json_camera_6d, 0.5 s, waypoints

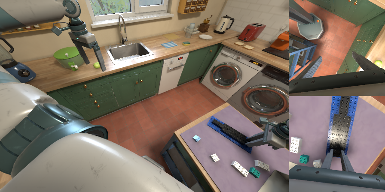R 637 278 580, 0 63 78, 69 -56 45, 30. L -289 -181 565, 0 63 77, -86 -39 32, 128. Base. Camera 1528, 0 -63 -78
{"right": {"position": [0.637, 0.278, 0.580], "rotation": [-0.722, -0.537, 0.437, 0.692, -0.563, 0.452], "gripper": 0.030}, "left": {"position": [-0.289, -0.181, 0.565], "rotation": [-0.509, 0.666, -0.545, -0.860, -0.393, 0.324], "gripper": 0.128}, "base": [0.000, 0.000, 0.000]}

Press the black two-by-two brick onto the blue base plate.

{"right": {"position": [0.635, 0.283, 0.586], "rotation": [-0.722, -0.537, 0.437, 0.692, -0.563, 0.452], "gripper": 0.000}, "left": {"position": [-0.289, -0.181, 0.565], "rotation": [-0.509, 0.666, -0.544, -0.861, -0.394, 0.323], "gripper": 0.128}, "base": [0.000, 0.000, 0.000]}
